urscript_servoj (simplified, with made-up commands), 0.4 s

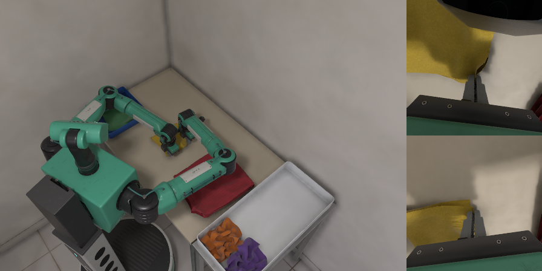R joints 84 24 -97 88 -95 81 83, 617 -73 23, 0 -1 -100, -30 -95 1, 3. L joints 85 12 -100 101 -99 85 -107, 494 -30 20, 2 10 -100, -30 -95 -10, 3. Torso joints 598. Base. Camera -299 -758 1543, 52 33 -79, 54 -84 0
right: servoj([1.4698, 0.4145, -1.6963, 1.5392, -1.6657, 1.4136, 1.4490])
right: rq_move(248)
left: servoj([1.4764, 0.2095, -1.7506, 1.7558, -1.7265, 1.4881, -1.8762])
left: rq_move(249)
set_torso([0.598])
set_base([0.000, 0.000, 0.0000])

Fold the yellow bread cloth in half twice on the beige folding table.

right: servoj([1.5046, 0.4043, -1.6719, 1.5422, -1.6346, 1.4536, 1.4553])
right: rq_move(241)
left: servoj([1.5049, 0.2654, -1.6992, 1.8004, -1.6836, 1.4821, -1.9066])
left: rq_move(255)
set_base([0.000, 0.000, -0.0004])
